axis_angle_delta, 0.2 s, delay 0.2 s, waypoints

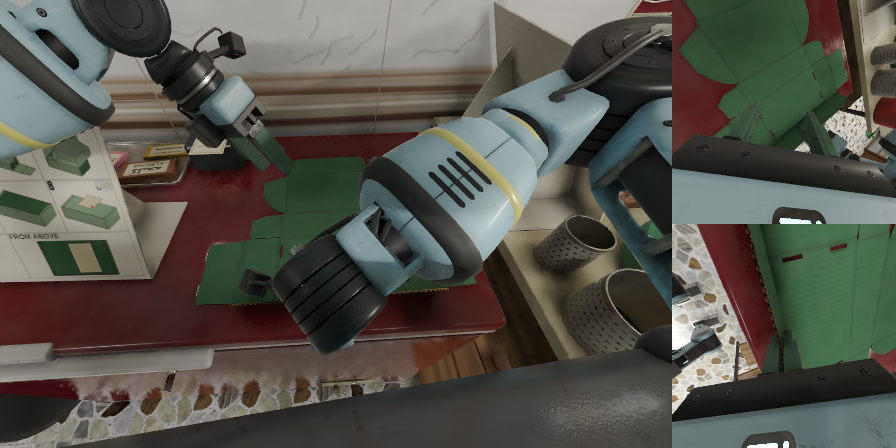R 360 -21 37, 34 -2 -94, 94 -6 34, 3. L 528 41 178, -5 -49 -87, -68 -62 39, 59. Base. Head -8 52. Camera 206 -11 427, 61 -9 -79, -14 -99 0

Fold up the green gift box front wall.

right position: -0.4 0.0 -1.1; rotation: 0.10 0.99 0.13 2.6; gripper: 0.0
left position: 3.5 -0.6 1.2; rotation: -0.15 0.56 0.81 14.3; gripper: 5.3
base: 0.0 0.0 0.0
